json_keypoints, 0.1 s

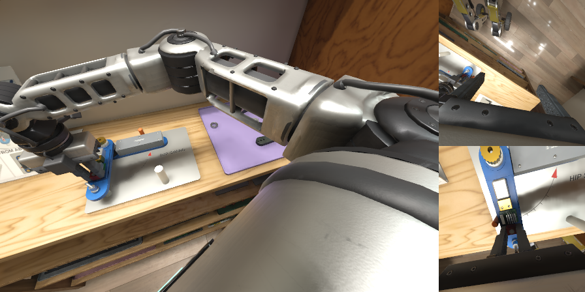R 463 58 83, 0 0 -100, -38 -92 0, 19. L 299 310 354, 0 0 -100, 0 100 0, 110. Base. Head -42 50. Camera 96 -52 434, 48 -43 -77, -67 -74 0
{"right": {"points": [463.0, 58.7, 203.0, 470.8, 76.3, 83.0, 456.0, 40.3, 83.0]}, "left": {"points": [299.0, 309.7, 473.9, 299.1, 374.8, 353.9, 299.2, 244.8, 353.9]}, "base": [0.0, 0.0, 0.000], "head": [-0.734, 0.873]}

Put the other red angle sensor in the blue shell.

{"right": {"points": [463.2, 58.8, 190.0, 467.3, 67.8, 70.0, 459.6, 48.9, 70.0]}, "left": {"points": [299.8, 309.9, 473.4, 299.8, 374.9, 353.4, 299.9, 244.9, 353.4]}, "head": [-0.733, 0.872]}
